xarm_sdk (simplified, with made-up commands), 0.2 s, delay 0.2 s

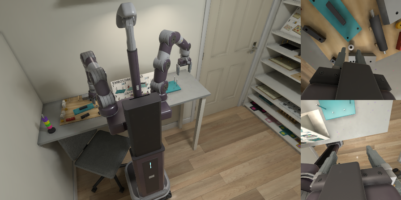R 231 -471 283, 0 0 -100, 0 -100 0, 94. L 404 281 80, 11 13 -99, 75 -66 0, 33. Base. Camera -912 182 1094, 73 -22 -65, -33 -94 -5
right.set_servo_cartesian([230.8, -470.8, 283.0, -180.0, 0.1, 0.0])
right.set_gripper_position(850)
left.set_servo_cartesian([404.1, 281.4, 79.5, -179.9, -9.8, 48.3])
left.set_gripper_position(302)
base.move(0.0, 0.0, 0.0)

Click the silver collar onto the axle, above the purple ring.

right.set_servo_cartesian([230.5, -470.9, 274.0, -180.0, 0.0, 0.0])
left.set_servo_cartesian([404.4, 281.9, 71.4, -179.9, -9.9, 48.3])
base.move(-0.1, -0.1, 0.0)
